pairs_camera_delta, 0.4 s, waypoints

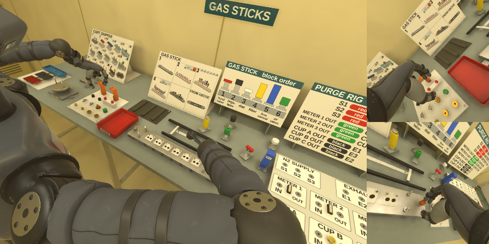R 134 187 709, -7 75 66, 77 -37 51, 26, tips 15 26 124, 24 67 125, 7 67 125, -10 41 64, -22 40 58. L -432 -192 900, -8 75 66, -71 42 -57, 43, tips 15 -18 125, 23 -76 126, 6 -75 125, -10 -40 66, -21 -39 59. Base. Camera 1520, 8 -75 -66

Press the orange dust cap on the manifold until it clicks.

R: position x=-4 y=+15 z=+4 rotation rx=+0.0 ry=-0.1 rz=+0.1 thumb thumb_x=-1 thumb_y=+0 thumb_z=+0 index index_x=+0 index_y=+1 index_z=+0 middle middle_x=+0 middle_y=+0 middle_z=+0 ring ring_x=+0 ring_y=+0 ring_z=+1 little little_x=+0 little_y=+0 little_z=+2 | L: position x=+1 y=+0 z=+0 thumb thumb_x=-1 thumb_y=-1 thumb_z=+0 index index_x=+0 index_y=+0 index_z=+0 little little_x=+0 little_y=+0 little_z=+0 | base forward=+0 left=+0 turn_left=+0.0
